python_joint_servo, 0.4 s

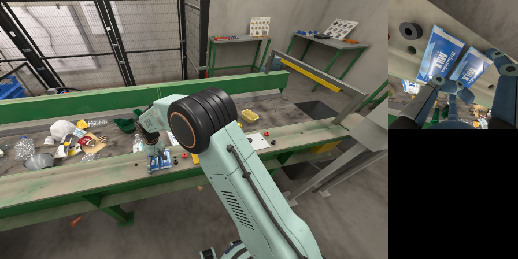R joints -30 40 85 -4 49 -57, 484 285 13, -1 0 -100, 1 100 0, 102, tips 0 26 97, 65 36 146, -66 37 145. Torso joints 286. Base. Camera 51 192 639, 69 -16 -71, -22 -97 0
arm.servo_j([-0.516, 0.698, 1.483, -0.074, 0.855, -0.995])
arm.gripper.move(0.102)
arm.move_thumb(0.000, 0.026, 0.097)
arm.move_index(0.065, 0.036, 0.146)
arm.move_middle(-0.066, 0.037, 0.145)
torso.move(0.286)
base.move(0.000, 0.000, 0.000)

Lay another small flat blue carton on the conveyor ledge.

arm.servo_j([-0.515, 0.697, 1.486, -0.073, 0.852, -0.994])
arm.gripper.move(0.106)
arm.move_thumb(0.000, 0.027, 0.098)
arm.move_index(0.068, 0.037, 0.146)
arm.move_middle(-0.069, 0.039, 0.145)
